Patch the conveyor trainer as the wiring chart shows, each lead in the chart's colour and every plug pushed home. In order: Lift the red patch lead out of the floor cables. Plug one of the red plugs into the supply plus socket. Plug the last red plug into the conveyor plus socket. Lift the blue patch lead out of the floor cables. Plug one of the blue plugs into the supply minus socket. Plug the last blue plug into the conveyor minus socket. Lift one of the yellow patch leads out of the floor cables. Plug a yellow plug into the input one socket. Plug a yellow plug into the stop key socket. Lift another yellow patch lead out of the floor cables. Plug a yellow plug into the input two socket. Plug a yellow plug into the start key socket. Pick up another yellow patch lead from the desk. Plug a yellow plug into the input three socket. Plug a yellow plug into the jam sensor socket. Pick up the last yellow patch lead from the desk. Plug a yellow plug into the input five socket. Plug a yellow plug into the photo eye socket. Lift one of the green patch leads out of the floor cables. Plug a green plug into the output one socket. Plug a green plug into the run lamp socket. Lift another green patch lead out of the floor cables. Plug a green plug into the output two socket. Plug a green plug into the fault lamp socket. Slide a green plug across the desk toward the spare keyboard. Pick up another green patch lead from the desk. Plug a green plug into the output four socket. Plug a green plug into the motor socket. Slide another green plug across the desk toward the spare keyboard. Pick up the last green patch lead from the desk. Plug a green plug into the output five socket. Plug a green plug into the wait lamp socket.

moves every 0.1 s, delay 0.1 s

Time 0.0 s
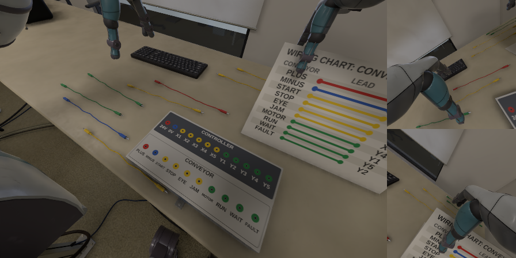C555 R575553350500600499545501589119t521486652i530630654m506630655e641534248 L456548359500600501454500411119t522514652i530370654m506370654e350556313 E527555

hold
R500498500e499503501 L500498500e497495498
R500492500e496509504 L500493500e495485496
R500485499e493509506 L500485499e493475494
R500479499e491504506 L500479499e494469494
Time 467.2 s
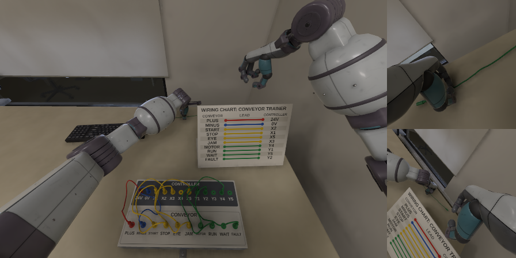C545 R554570381500600500454500589012t524535634i526582636m509554593e630583292 L484656437499600500514500401000t524453633i528434635m509446593e420598316 E500545

L500502499t500496500i500503500
Lt500495500i501504499
Lt500500499i500501500
Lt500497498i500503499m500500499
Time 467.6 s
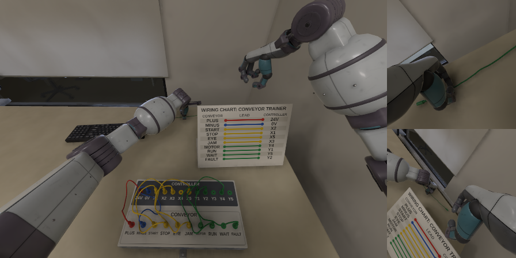C545 R554570382500600500454500589012t524535634i526582636m509554593e630583292 L484656437500600501514501401000t524451634i528434636m509446593e420598316 E500545

Lt501495497i501505497m500501496
hold
Lm500500496
L500501500m500500496
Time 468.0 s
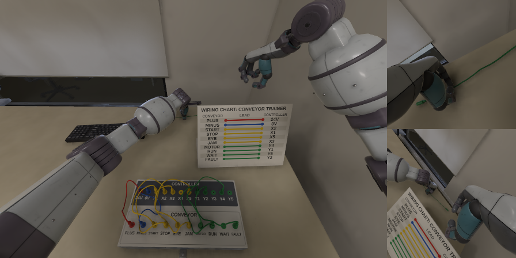C545 R554570382500600500454500589012t524535634i526582636m509554593e630583292 L484656437500600500514501401000t524451634i528435635m509447589e420598316 E500545

L500499500m500500496
L500495500m500500496
L500489500500501500500m500500496
L500482501m500500496
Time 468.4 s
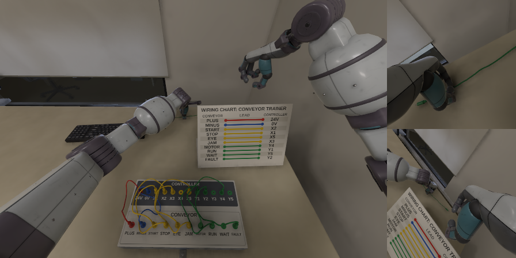C545 R554570381500600500454500589012t524535634i526582636m509554593e630582291 L484654437499600500513500401000t524451634i528435636m509446583e420597316 E500545

L500476501500502500500
L500470501500503500500m500499498
L500465500500504500500m500499498
L500459500499505500500m500498498e490482506
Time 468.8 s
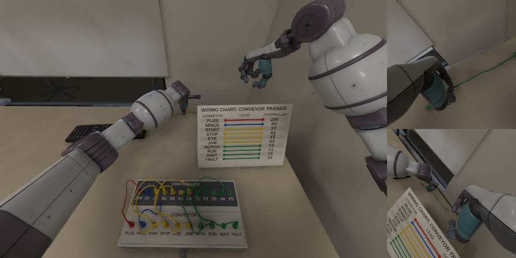C545 R554570381500600500454500589012t524535634i526582636m509554593e630583292 L484643437499600501509501400000t524451634i528435636m509445580e417594317 E500545

L500455500499506500500e489479507
L500449501500506499500e490477508
L500447500499507499500e492477508
L500443501499507500500e494474509
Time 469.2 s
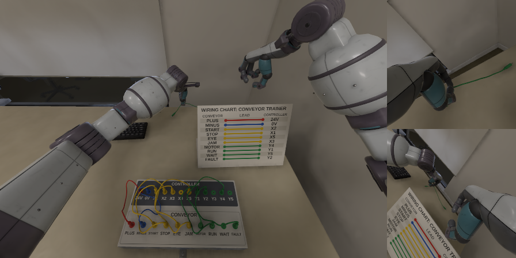C545 R554570382500600500454500589012t524535634i526582636m509554593e630583292 L484626437500600501502501400000t524451634i528435636m509444578e413587319 E500545

L500444501499507500500e495475508
L500445499500508500500e495475508
L500447496500508500500e493476506
L500449493499507499500
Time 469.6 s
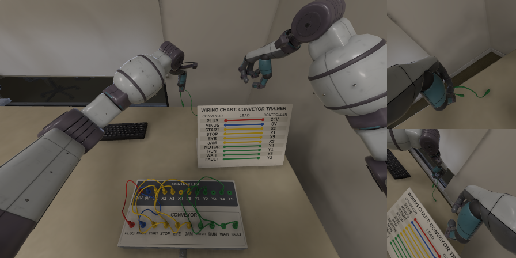C545 R554570382500600500454500589012t524535634i526582636m509554593e630583291 L484600436499600501489501401000t524451634i528435636m509444578e410575323 E500545

L499452488499507499500
L498454482499507500500
L498458477500508500500
L499461472499508500500
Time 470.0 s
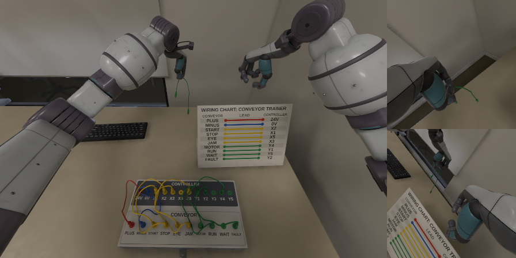C545 R554570381500600500454500589012t524535634i526582636m509554593e630583291 L483583430499600500481500402000t524451634i528435636m509444578e407569324 E500545

L498465467499507500500e480489495
L498467461499507500500e477490493
R499500500 L497470457499508500500
R497501499 L497472453499508499500
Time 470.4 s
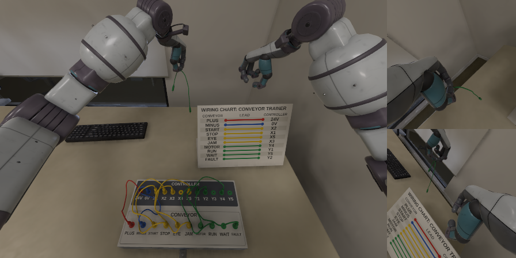C545 R554570381500600500454500589012t524535634i526582636m509554593e630583292 L482568415499600501470501405000t524451634i528435636m509444578e399565322 E500545

R493503497499500501500 L497474452498507499500
R485506494498499502500 L497475451498507500500
R477510491498498504500 L497473451498508500500e482492492
R468515488497498505500 L497473451499508500500e482491492
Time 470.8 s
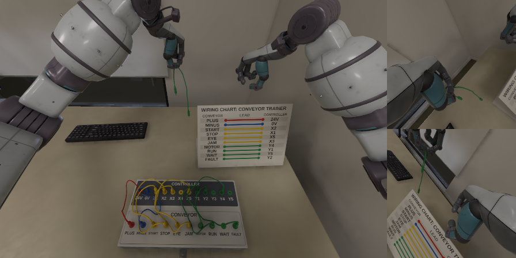C545 R550572380498600498454500589012t524535634i526582636m509554593e629584292 L481557395500600501460501408000t524451634i528435636m509444578e390564318 E500545

R461517485496498506500 L497473452499507500500e484491493
R455519483496498507500 L498475453498507500500e487491494
R453521482496497507500 L497476455498507500500
R453521482496497508500 L498478459498506500500
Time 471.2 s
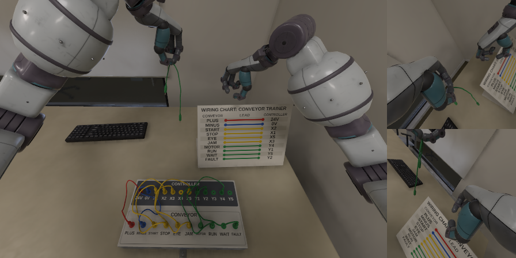C545 R533579373489599493451500587012t524535634i526582636m509554593e623591293 L479547375499600501450501413000t524451634i528435636m509444578e383560315 E500545

R453521482495497508500 L498481464498505499500
R453521482495497508500 L499483470498505499500e492490497
R454521482495497507500 L499486475499504500500e488483495
R455520482496498507500 L499489480499503500500e487480494
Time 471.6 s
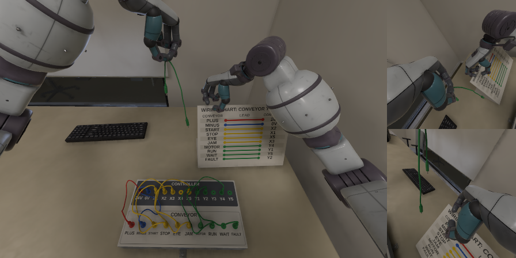C545 R513588365479597486447501585012t524535634i526582636m509554593e614600294 L479539361500600501444500417000t524451634i528435636m509444578e379557313 E500545

R458518484496498507500 L499491485499502500500e490486495
R465516486497498506500 L500495490499502500500
R473513490498498505500 L500497495
R483509494498499503500
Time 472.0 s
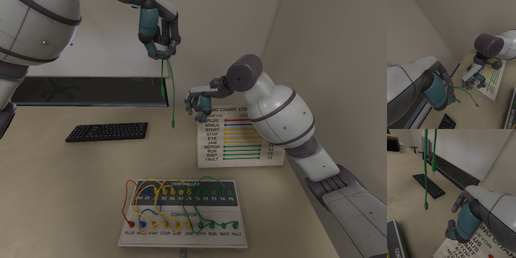C545 R495595358471594480444500583012t524535634i526582636m509554593e604610294 L478536355499600500441500419000t524451634i528435636m509444578e375551311 E500545

R490504496
R496501498500500501500
hold
hold
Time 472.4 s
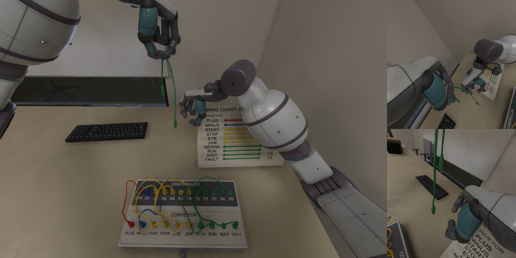C545 R492596357469593479444500583012t524535634i526582636m509554593e602611294 L478536355499600500441499419000t524451634i528435636m509444578e375551311 E500545

hold
L500500500
hold
hold
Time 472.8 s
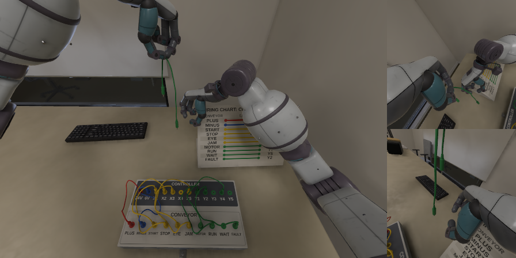C545 R492596357469593479444500583012t524535634i526582636m509554593e602612293 L478536355499600500441499419000t524451634i528435636m509444578e375551311 E500545

hold
hold
hold
B499500500
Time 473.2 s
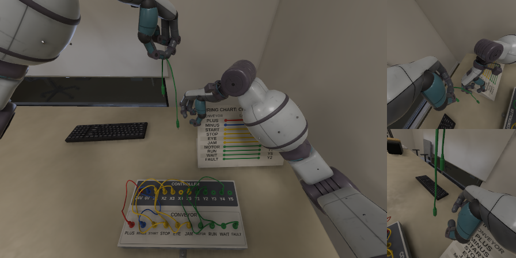C545 R492596357469593479444500583012t524535634i526582636m509554593e602612293 L478536355499600500441499419000t524451634i528435636m509444578e375551311 E500545

B497501500
B495501500
B493502500
B492502500
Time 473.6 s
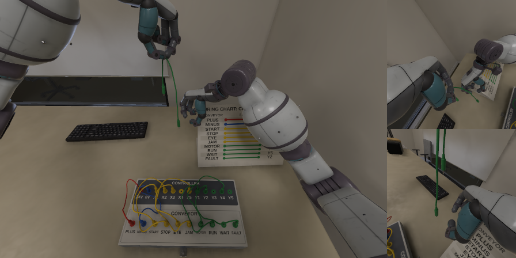C545 R492596357469593479444500583012t524535634i526582636m509554593e602611293 L478536355499600500441499419000t524451634i528435636m509444578e375551311 E500545

B491502500
B491502500
B490502500
B491502500
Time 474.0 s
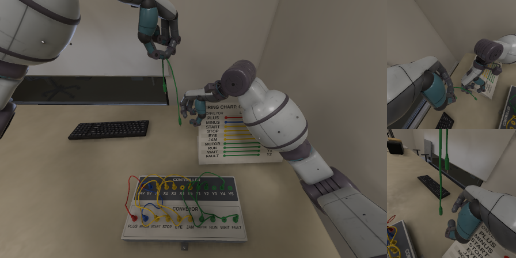C545 R492596357469593479444500583012t524535634i526582636m509554593e602611293 L478536355499600500441499419000t524451634i528435636m509444578e375551311 E500545

B492502500
B494502500
hold
B499500500
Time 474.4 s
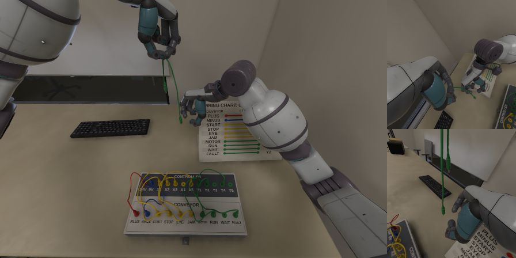C545 R492596357469593479444500583012t524535634i526582636m509554593e602612294 L478536355499600500441500419000t524451634i528435636m509444578e375551311 E500545

hold
hold
B499500500
hold
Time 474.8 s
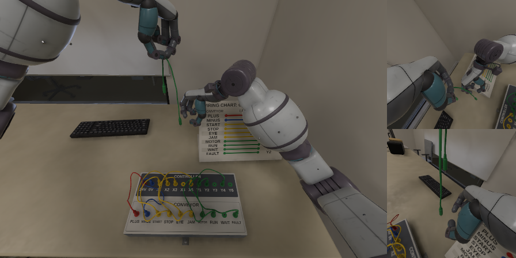C545 R492596357469593479444500583012t524535634i526582636m509554593e602611293 L478536355499600500441499419000t524451634i528435636m509444578e375551311 E500545

B498501500
B498501500
B497501500
B497501500
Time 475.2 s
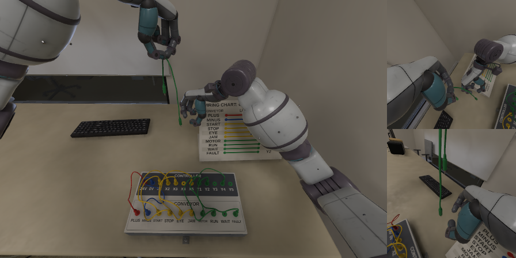C545 R492596357469593479444500583012t524535634i526582636m509554593e602611294 L478536355499600500441499419000t524451634i528435636m509444578e375551311 E500545

B497501500
B497501500
B496500500
B496501500
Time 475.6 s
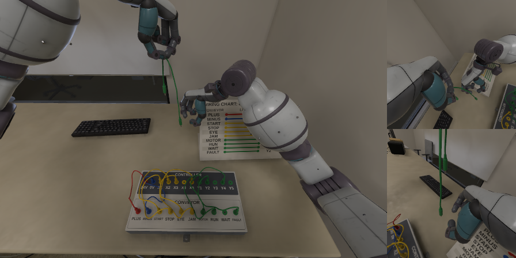C545 R492596357469593479444500583012t524535634i526582636m509554593e602612294 L478536355499600500441499419000t524451634i528435636m509444578e375551311 E500545

B496501500
B496501500
B495501500
B495501500
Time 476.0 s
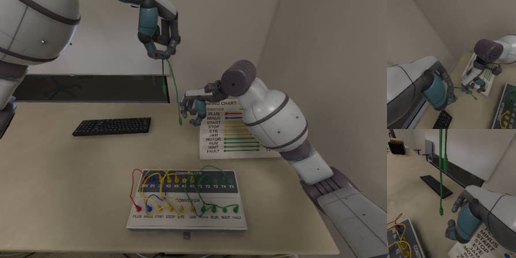C545 R492596357469593479444500583012t524535634i526582636m509554593e602611293 L478536355499600500441499419000t524451634i528435636m509444578e375551311 E500545

B495501500
B495501500
B495501500
B495502500
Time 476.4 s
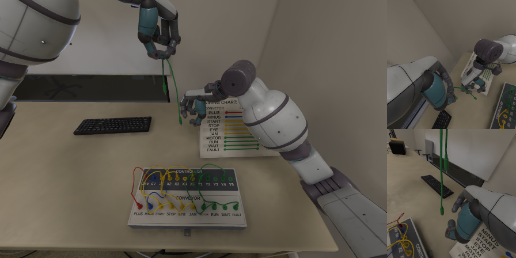C545 R492596357469593479444500583012t524535634i526582636m509554593e602612294 L478536355499600500441499419000t524451634i528435636m509444578e375551311 E500545

B494502500
B494501500
B494501500
B495501500
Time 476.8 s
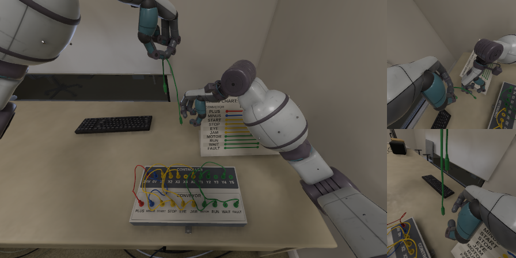C545 R492596357469593479444500583012t524535634i526582636m509554593e602612294 L478536355499600500441500419000t524451634i528435636m509444578e375551311 E500545

B495501500
B495501500
B494502500
B494502500
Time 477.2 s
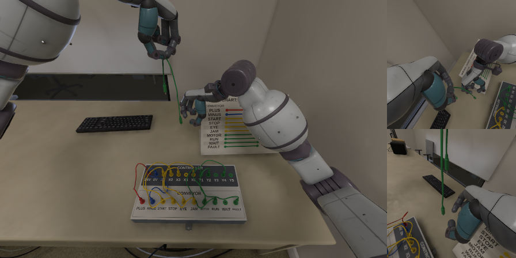C545 R492596357469593479444500583012t524535634i526582636m509554593e602611293 L478536355499600500441499419000t524451634i528435636m509444578e375551311 E500545

B495501500
B495501500
B495501500
B495501500
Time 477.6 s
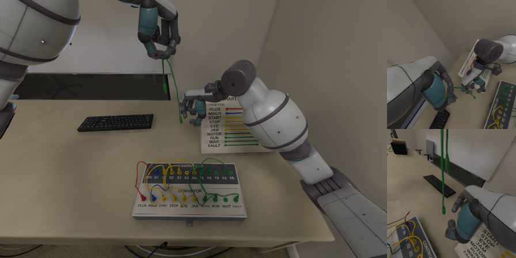C545 R492596357469593479444500583012t524535634i526582636m509554593e602611293 L478536355499600500441499419000t524451634i528435636m509444578e375551311 E500545

B496501500
B496501500
B496501500
B496501501
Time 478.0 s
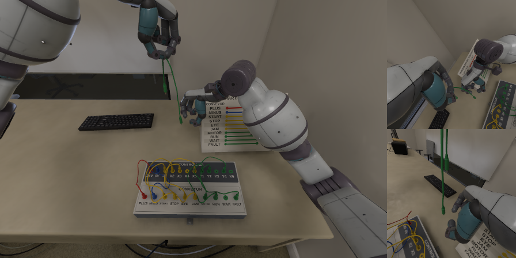C545 R492596357469593479444500583012t524535634i526582636m509554593e602611293 L478536355499600500441499419000t524451634i528435636m509444578e375551311 E500545

B497501500
B497501500
B497501500
B497500500
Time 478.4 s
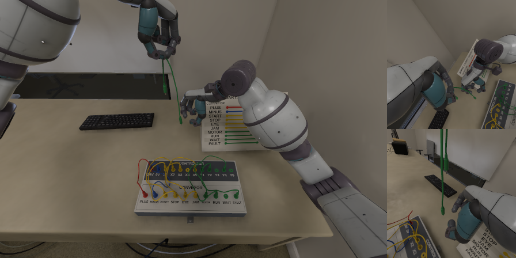C545 R492596357469593479444500583012t524535634i526582636m509554593e602612294 L478536355499600500441499419000t524451634i528435636m509444578e375551311 E500545

hold
B498500500
hold
hold
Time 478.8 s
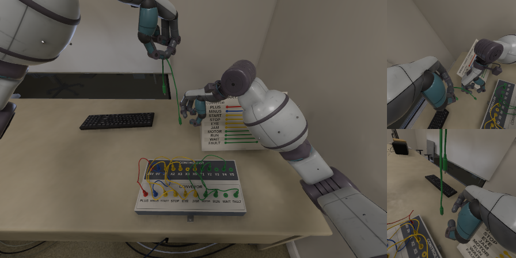C545 R492596357469593479444500583012t524535634i526582636m509554593e602612293 L478536355499600500441499419000t524451634i528435636m509444578e375551311 E500545

hold
hold
B498501500
B495502500
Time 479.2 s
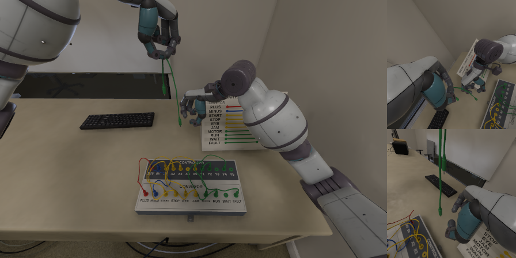C545 R492596357469593479444500583012t524535634i526582636m509554593e602611293 L478536355499600500441499419000t524451634i528435636m509444578e375551311 E500545

B493502500
B493501500
hold
hold
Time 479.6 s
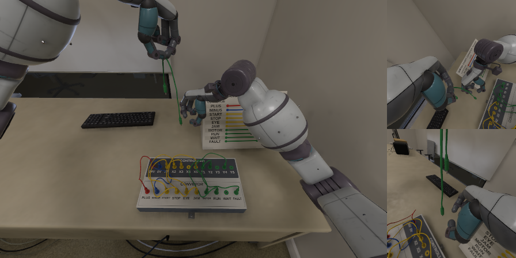C545 R492596357469593479444500583012t524535634i526582636m509554593e603612294 L478536355499600500441500419000t524451634i528435636m509444578e375551312 E500545

hold
B500501500
B499501500
B498501500
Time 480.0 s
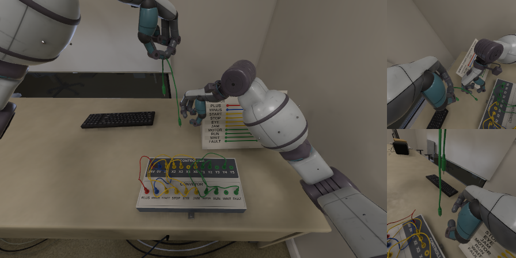C545 R492596357469593479444500583012t524535634i526582636m509554593e602611293 L478536355499600500441499419000t524451634i528435636m509444578e375551310 E500545

B498500500
B497500500
B497501500
B497501500
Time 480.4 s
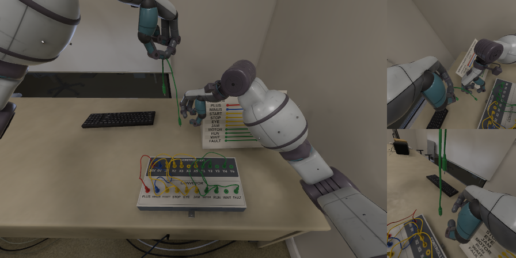C545 R492596357469593479444500583012t524535634i526582636m509554593e602611293 L478536355499600500441499419000t524451634i528435636m509444578e375551311 E500545

B497501500
B497501500
B496501500
B496501500
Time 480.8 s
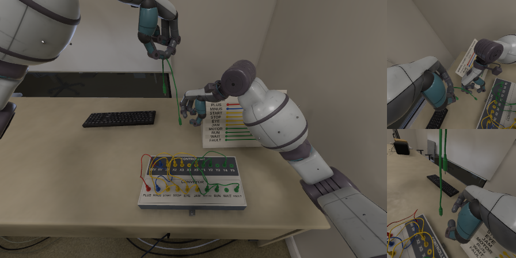C545 R492596357469593479444500583012t524535634i526582636m509554593e602612294 L478536355499600500441499419000t524451634i528435636m509444578e375551311 E500545

B495501500
B495501500
B495501500
B495501500
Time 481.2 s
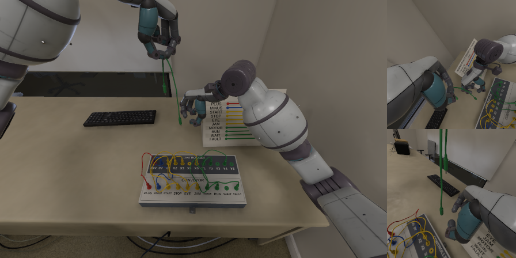C545 R492596357469593479444500583012t524535634i526582636m509554593e602612294 L478536355499600500441499419000t524451634i528435636m509444578e375551311 E500545

B495501500
B495501500
B495501500
B495501500
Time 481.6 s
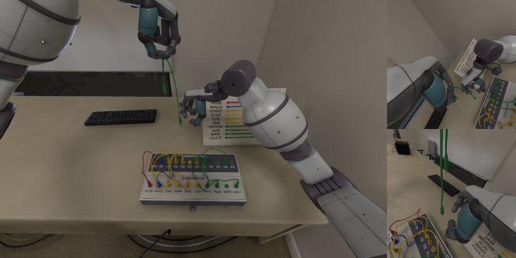C545 R492596357469593479444500583012t524535634i526582636m509554593e602612293 L478536355499600500441499419000t524451634i528435636m509444578e375551311 E500545

B495502500
B494502500
B494501500
B494501500
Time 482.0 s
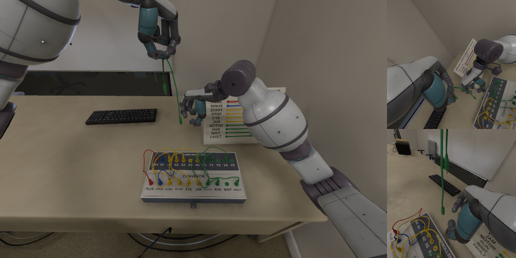C545 R492596357469593479444500583012t524535634i526582636m509554593e602611294 L478536355499600500441499419000t524451634i528435636m509444578e375551311 E500545

B495501500
B495501500
B495501500
B495502500
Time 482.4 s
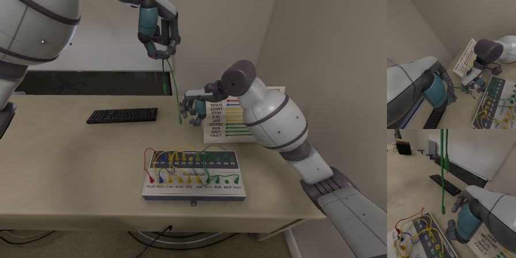C545 R492596357469593479444500583012t524535634i526582636m509554593e602611293 L478536355499600500441499419000t524451634i528435636m509444578e375551311 E500545

B495502500
B495501500
B495501500
B495501500
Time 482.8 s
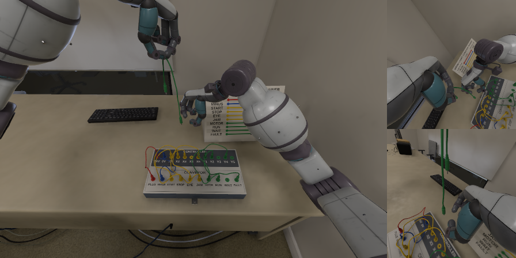C545 R492596357469593479444500583012t524535634i526582636m509554593e602612294 L478536355499600500441499419000t524451634i528435636m509444578e375551311 E500545

B496501500
B496501500
B496501500
B496501500
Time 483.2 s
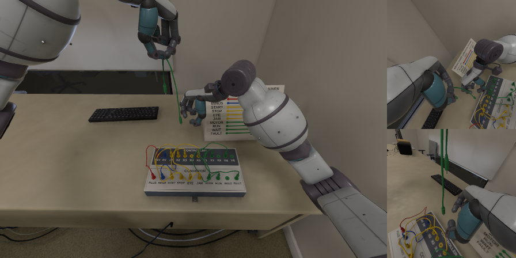C545 R492596357469593479444500583012t524535634i526582636m509554593e602612293 L478536355499600500441499419000t524451634i528435636m509444578e375551311 E500545

B497501500
B497501500
hold
B498500501
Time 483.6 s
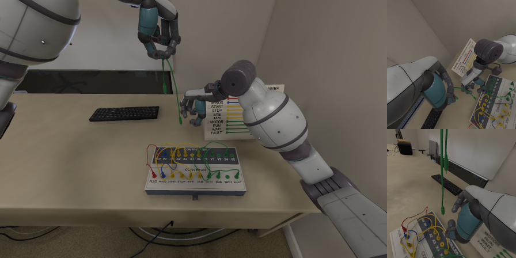C545 R492596357469593479444500583012t524535634i526582636m509554593e602612294 L478536355499600500441499419000t524451634i528435636m509444578e375551311 E500545

hold
B498500500
hold
hold
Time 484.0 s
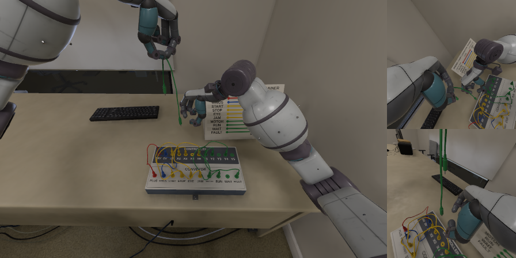C545 R492596357469593479444500583012t524535634i526582636m509554593e602611294 L478536355499600500441499419000t524451634i528435636m509444578e375551311 E500545

hold
B498501500
B496501500
B494502500
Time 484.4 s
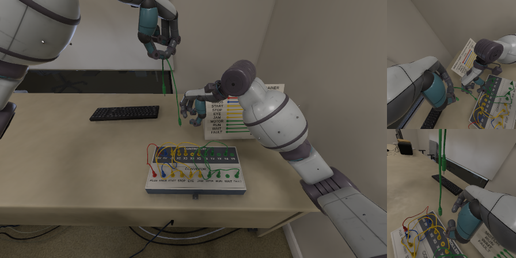C545 R492596357469593479444500583012t524535634i526582636m509554593e602611293 L478536355499600500441499419000t524451634i528435636m509444578e375551310 E500545

B493502500
hold
hold
B500500500
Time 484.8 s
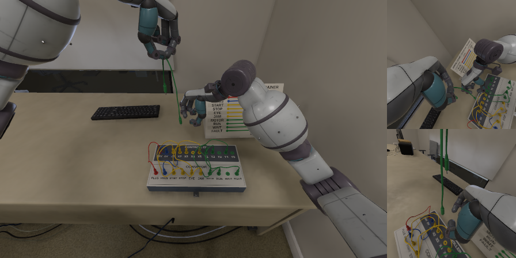C545 R492596357469593480444500583012t524535634i526582636m509554593e603612294 L478536355499600500441500419000t524451634i528435636m509444578e375551312 E500545

hold
B499500500
B498500500
B497500500
